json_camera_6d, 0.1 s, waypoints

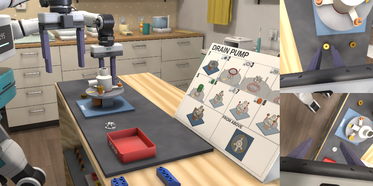R -237 -86 902, 0 95 32, 76 -21 62, 101. L -138 -45 1232, 1 95 32, -89 15 -43, 33. Camera 416, 0 -95 -32
{"right": {"position": [-0.237, -0.086, 0.902], "rotation": [-0.650, -0.239, 0.722, 0.760, -0.209, 0.615], "gripper": 0.101}, "left": {"position": [-0.138, -0.045, 1.232], "rotation": [0.452, 0.282, -0.846, -0.892, 0.152, -0.426], "gripper": 0.033}}

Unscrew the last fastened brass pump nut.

{"right": {"position": [-0.231, -0.087, 0.908], "rotation": [-0.523, -0.269, 0.809, 0.852, -0.169, 0.495], "gripper": 0.097}, "left": {"position": [-0.138, -0.067, 1.235], "rotation": [0.332, 0.299, -0.895, -0.943, 0.114, -0.312], "gripper": 0.036}}
